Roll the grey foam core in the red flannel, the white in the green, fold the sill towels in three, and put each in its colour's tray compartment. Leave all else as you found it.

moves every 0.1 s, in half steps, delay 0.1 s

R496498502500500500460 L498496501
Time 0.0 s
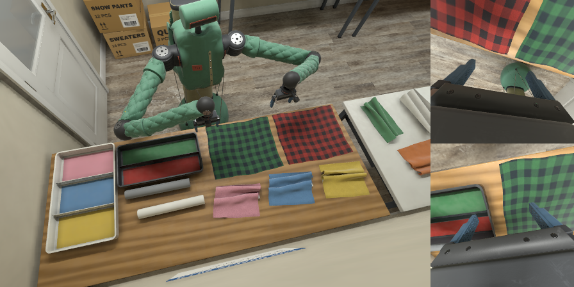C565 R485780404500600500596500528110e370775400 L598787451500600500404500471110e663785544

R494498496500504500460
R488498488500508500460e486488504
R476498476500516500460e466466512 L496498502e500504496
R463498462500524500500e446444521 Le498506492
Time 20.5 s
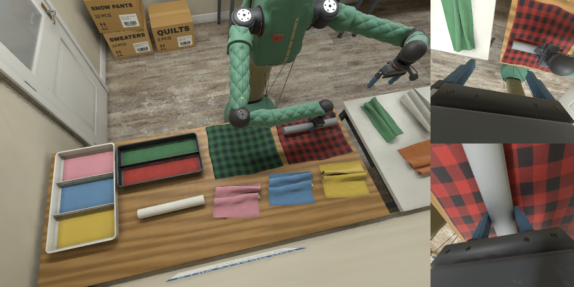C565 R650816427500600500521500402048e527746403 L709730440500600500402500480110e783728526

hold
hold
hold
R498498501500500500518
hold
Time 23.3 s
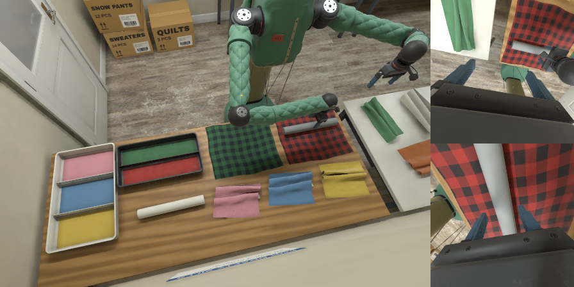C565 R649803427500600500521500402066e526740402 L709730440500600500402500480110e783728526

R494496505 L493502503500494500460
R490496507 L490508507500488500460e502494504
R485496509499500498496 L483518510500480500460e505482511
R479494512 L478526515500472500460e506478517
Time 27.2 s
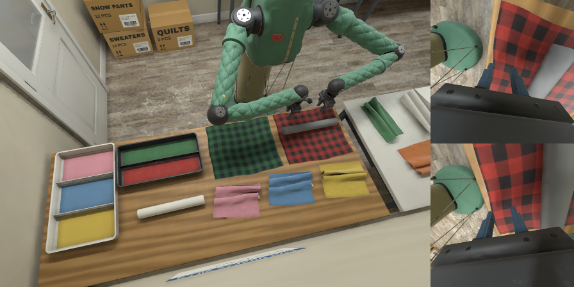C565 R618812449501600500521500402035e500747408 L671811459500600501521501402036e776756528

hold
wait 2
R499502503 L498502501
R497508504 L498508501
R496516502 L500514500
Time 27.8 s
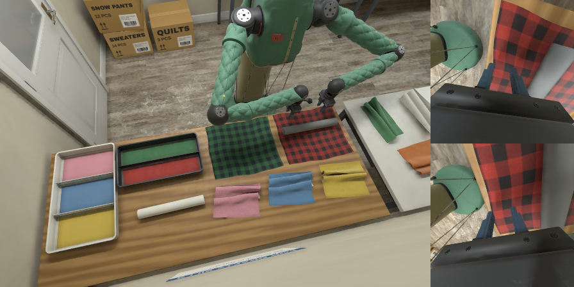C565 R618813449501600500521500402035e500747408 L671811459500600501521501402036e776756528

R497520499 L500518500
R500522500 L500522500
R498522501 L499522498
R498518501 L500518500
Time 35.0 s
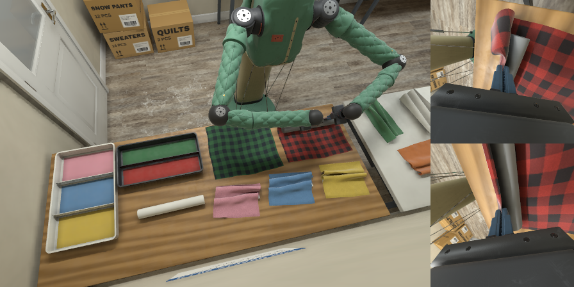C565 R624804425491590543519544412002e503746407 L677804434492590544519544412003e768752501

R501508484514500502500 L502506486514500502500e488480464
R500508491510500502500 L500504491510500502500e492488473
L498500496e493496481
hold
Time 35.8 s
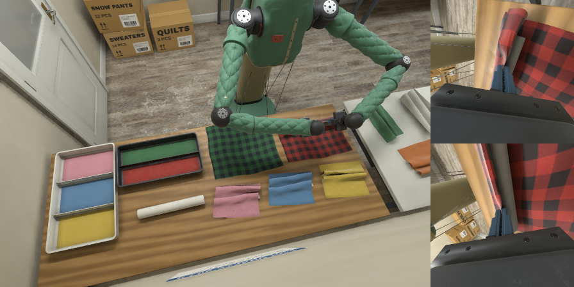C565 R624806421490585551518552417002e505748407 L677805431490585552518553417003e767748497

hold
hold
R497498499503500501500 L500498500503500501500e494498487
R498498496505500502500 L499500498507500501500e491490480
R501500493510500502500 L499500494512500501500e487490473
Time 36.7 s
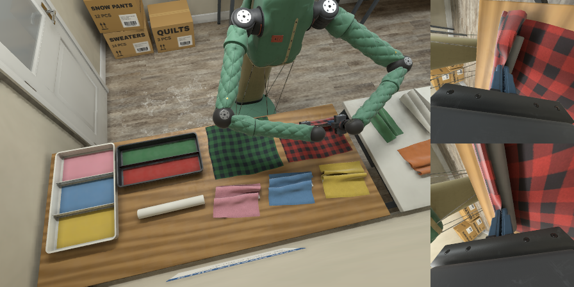C565 R625807418488579561516562423002e507751407 L678807428488578561517562424003e766745492

R499506494512500503500 L500506491514500502500e481496469
R500504496510500502500 L499504494509500500500e485492472
R498502496507500501500 L500502496506500499500e488490475
Le490494483
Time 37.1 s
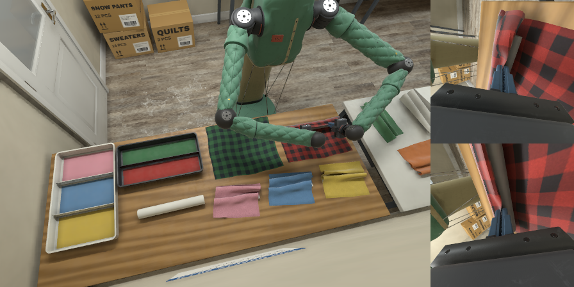C565 R625809417486573567515569429002e510753407 L678808426487573568516569429003e763743487

hold
R498498501 L499496503500500500500
hold
hold
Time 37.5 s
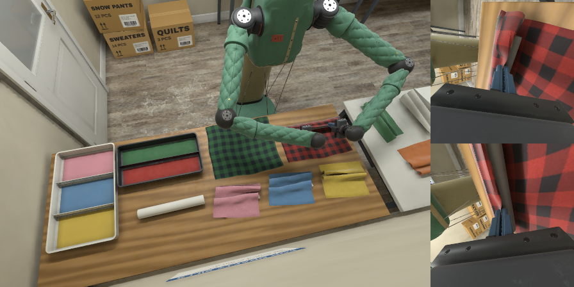C565 R625809417487572568515569429002e510753407 L678809426487572568516570430003e763741486

hold
R496498502500500500540 L496496502500500500540
R496498502500500500540 L496496502500500500540
R497498504500500500540 L498496501500500500540
R499496503500500500540 L498498501500500500540
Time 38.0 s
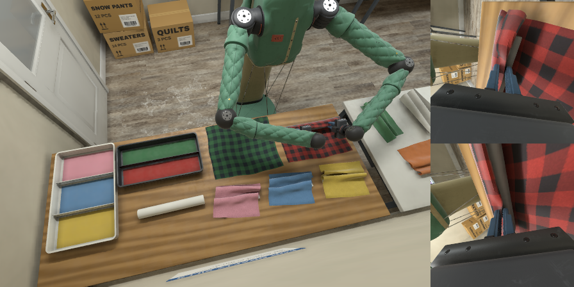C565 R625809416486572568515569429016e510753407 L678808426486572568516570430025e763742486

R499496503500500500532 L498498501500500500526
hold
hold
hold
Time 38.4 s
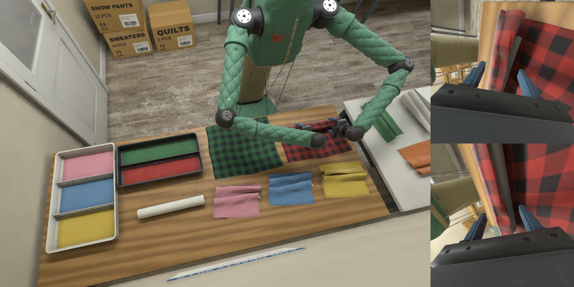C565 R625809417486572568515569429070e510753407 L678809426486572568516570430071e763742486

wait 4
R498498501497500499500 L497496504497500499500
R497496499495500498500 L497496504495500498500e498490490
R497494499492500497500 L498494501492500497500e499478489
R496492500488500497500 L499492498488500497500e500474491
R497490499483500497500 L497490499483500497500e504478498
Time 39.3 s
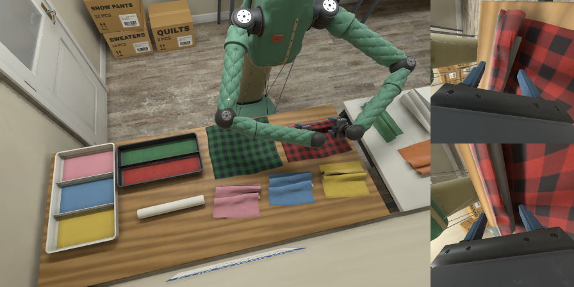C565 R625808416487575565515566427070e509751407 L678808426487575565516567427071e764737486

R497490499480500496500 L497490499481500498500e505486502
R499490498480500496500 L499490498480500496500
R499490498482500495500 L499488498482500495500
R499492498485500496500 L497490499485500496500
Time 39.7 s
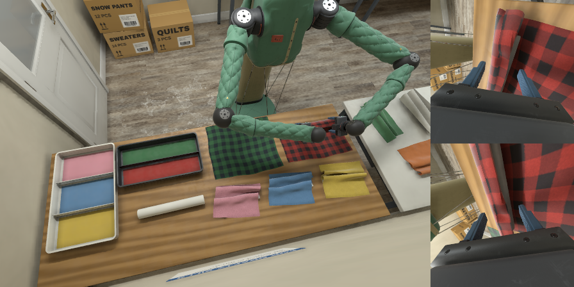C565 R625807416489582556517557419070e507749406 L678807426489582556518558420071e766734488

R497492499488500499500 L497492499488500499500
L500496500493500499500
R498496501497500499500
hold
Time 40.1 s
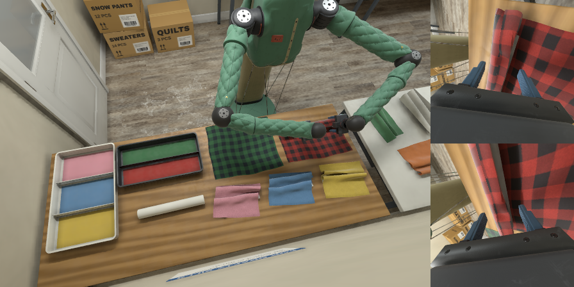C565 R625806415490587549517550415070e506747406 L678806425491587549518550415071e768733490

L496496502
hold
hold
R499498503497500499500 L498496501497500499500
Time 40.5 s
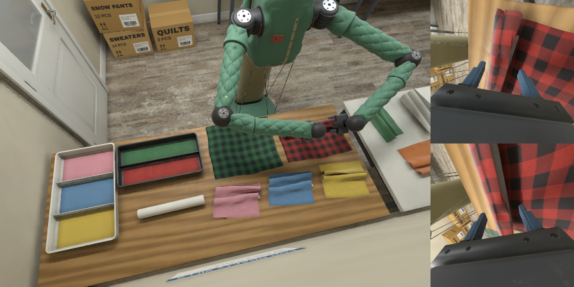C565 R625806415490587549518549415070e506747406 L678806425490586549519550416071e768733490

R499498503493500499500 L498498501493500499500
R499498503488500497500 L498498501488500497500
R497498504483500497500e499488498 L497498504483500497500
R497500504480500496500e496486497 L496498502480500496500
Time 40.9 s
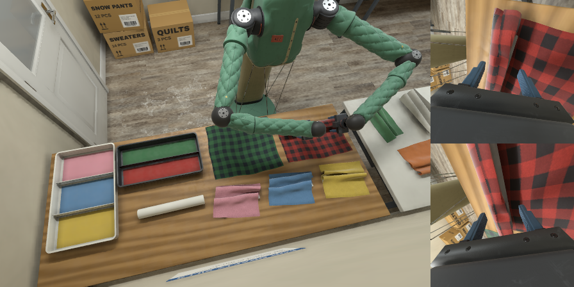C565 R625807415491589545518546413070e505746406 L678806425491589545519546413071e768733492

R499500503478500495500 L498500501478500495500
R498504501478500495500 L500504500475500494500
R499502498478500495500 L501504497476500496500
R499506494480500496500 L501506493483500497500
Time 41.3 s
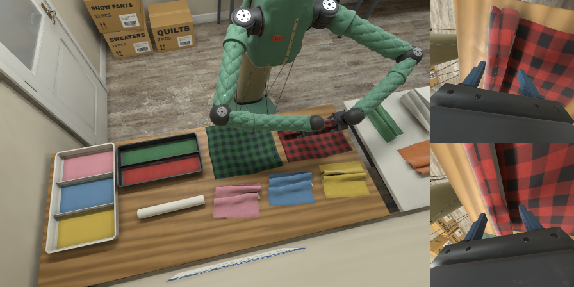C565 R625807416494595531519531407070e503743406 L678807425494595531520532407071e771732496

R499508489488500497500 L501508488489500496500
R499508483497500499500 L501506484497500499500
R500506482504500500500 L501504484504500500500
R501506484510500502500 L501504484508500503500
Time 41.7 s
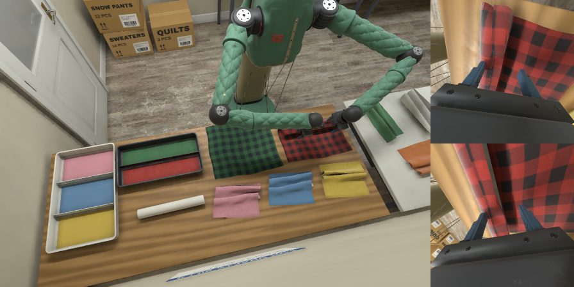C565 R626809413496597523520523405070e503743406 L679809422496597524521524405071e771732496

R500506487512500501500 L499504487510500502500
R500506487510500502500 L500506487512500501500
R501510488510500502500 L501508488512500501500
R501514488508500503500 L501510488510500502500
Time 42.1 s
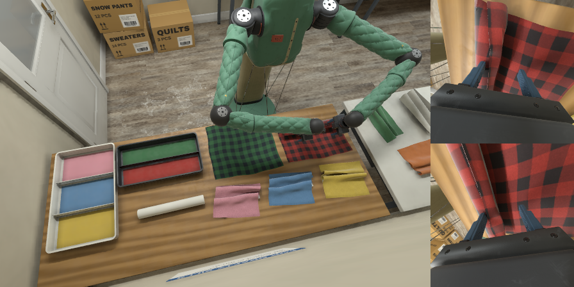C565 R626810410495595530519530407070e504744406 L680810419495595530520530407071e769733493

R501516488505500502500 L502512486505500502500
R502520486 L502516486
R502522486495500498500 L503518488496500497500
R501520484488500497500 L503516488489500496500e494502492
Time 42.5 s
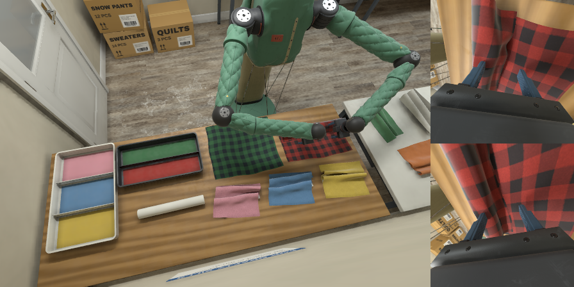C565 R627812406493593535519536409070e507745406 L680812416493593535520536409071e767735490

R500518487483500497500 L502512486485500496500
R501512488483500497500 L501506488483500497500
R501504493485500496500 L499498494486500498500
R499496498485500496500 L498492496486500498500
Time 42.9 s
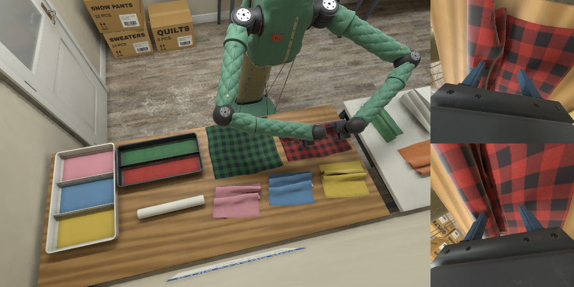C565 R628812403494595530519531407070e507744405 L681812412494595530520531407071e767734489

R496488502483500497500 L497484499485500496500
R496480506483500497500 L497476504485500496500
R496476506485500496500 L496472506485500496500
R496476506485500496500 L496474506488500497500
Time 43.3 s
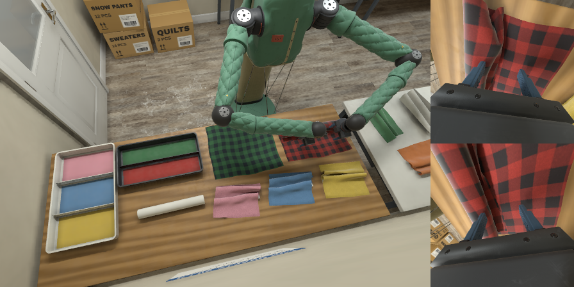C565 R628810402496598520520521404070e505741405 L681809412496598521521521404071e769732493

R498478505485500496500 L496476506488500497500
R498480505488500497500 L498480505488500497500
R497482504490500498500 L498482505490500498500
R497486504493500499500 L497486504493500499500
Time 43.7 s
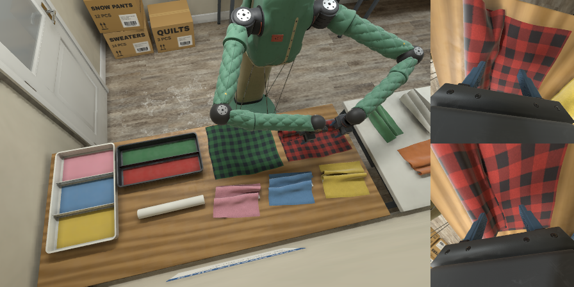C565 R628807403498599512520512403070e503739405 L681805413498599513521513403071e770730495

R498488501 L496490502
R498494501497500499500 L498494501497500499500
hold
hold
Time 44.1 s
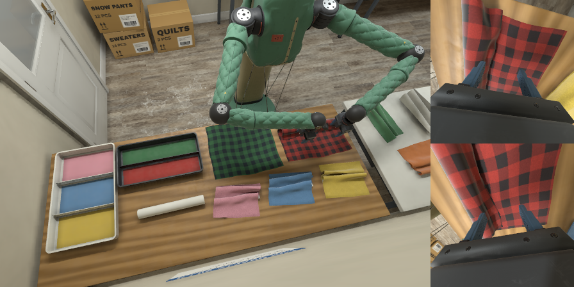C565 R628805403499600508520508402070e503737405 L681804413499600509521509403071e771730496

hold
R495496509500500500508 L497496508497500499508
R492496517497500499500 L496496515
R491496528493500499500 L493496528495500498500
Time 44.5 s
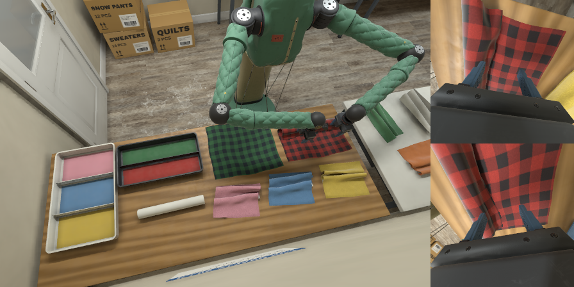C565 R627805404499600508520508402077e502737405 L681804414499600508521508403071e771730496

R491496537492500497500 L491496537493500499500e509498515
R492494544490500498500 L489494547490500498500
R490496544490500498500 L489494552490500498500
R489498547488500499500e498498501 L488500550488500497500
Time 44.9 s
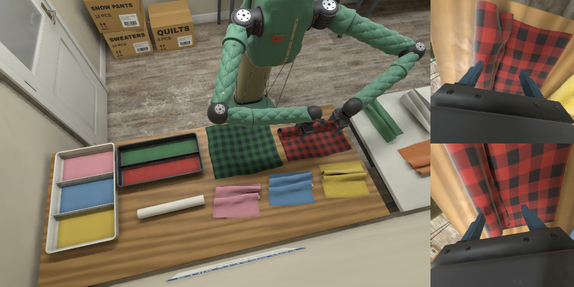C565 R626804412500600501520501402078e500738405 L679803423501600501521501402079e775729503

R488508545488500499500 L488510545488500497500
R493524536490500498500 L490524536490500498500
R495538522492500497500 L495536522493500499500
R497544512495500498500 L496542511495500498500
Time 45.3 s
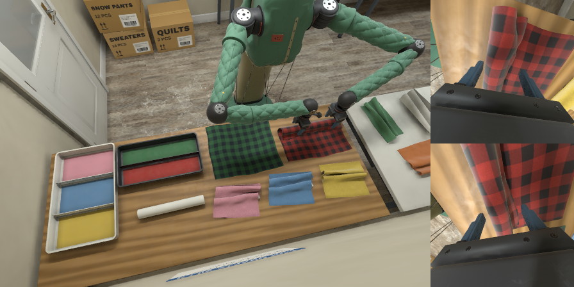C565 R624808419501600494520494402078e499738406 L678807430502600495521494402079e776730507

R496540506496500500500 L496538506
R497530504497500499500 L497528504497500499500
R497518504 L497518504
R497508504
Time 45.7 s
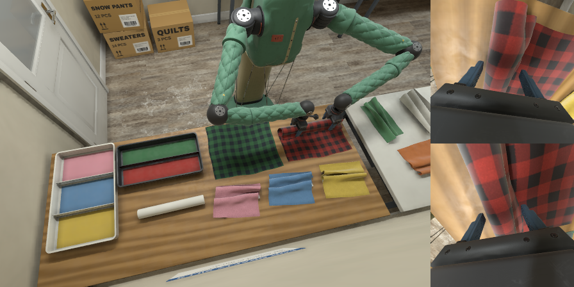C565 R624816420502600491520491402078e499743407 L678814430503600492521492403079e776734508

L496500502
L498498501
hold
R498498501500500500496 L498496501500500500496
hold
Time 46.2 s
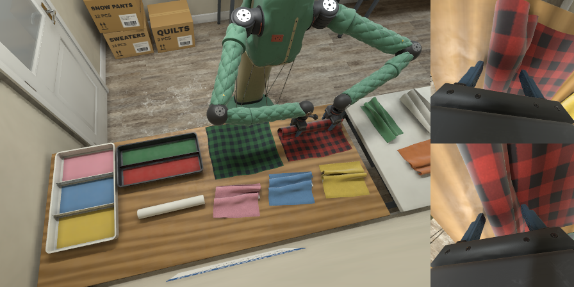C565 R624816420502600491520491402078e499744407 L678815431503600492521492403079e776734508

hold
R499496503500500500496 L498498501500500500496
hold
R498498501500500500496 L499498503500500500496
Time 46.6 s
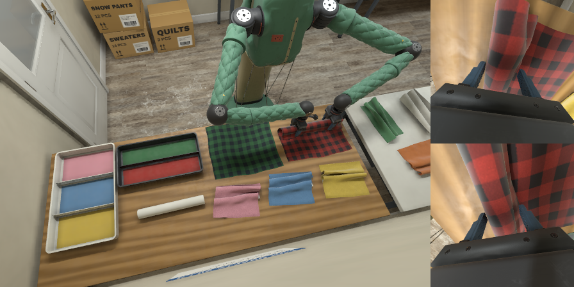C565 R624816420502600492520491402070e499744407 L678815430502600492521492403070e776734508

hold
R496498502499500498496 L498496501500500500496
hold
R499496503500500500496 L496496502499500498496
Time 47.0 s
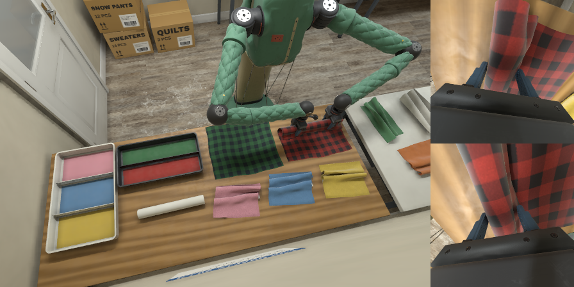C565 R624817420502600491520491402062e499744407 L678815431502600492521492403062e776734508

hold
R498498501500500500496 L498498501500500500496
hold
R496498502500500500496 L498498501500500500496
